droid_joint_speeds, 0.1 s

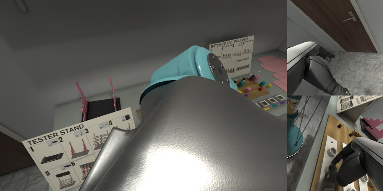R joints -48 8 65 56 94 -77 -131, -150 -474 32, 0 0 -100, 94 34 0, 11, tips 15 28 124, 16 63 125, 6 44 66. L joints 75 43 -36 119 61 -115 51, 443 235 552, 0 0 -100, -100 0 0, 96, tips 15 12 123, 21 -106 124, 4 -106 125. Torso joints 497. Base. Head -71 50. Camera 47 -73 750, 21 -61 -76, -95 -32 0

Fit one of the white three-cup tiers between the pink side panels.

[-0.19, -0.18, 0.02, 0.72, -0.02, -0.01, 0.49, 1.00, 0.000, 0.000, 0.000, 0.000, 0.000, 0.000, 0.000, 0.000, 0.000, 0.00, 0.00, 0.00, 0.00, 0.00, 0.00, 0.00, 0.00, 0.000, 0.000, 0.000, 0.000, 0.000, 0.000, 0.000, 0.000, 0.000, 0.000, 0.000, 0.000, 0.00, 0.00, 0.00]
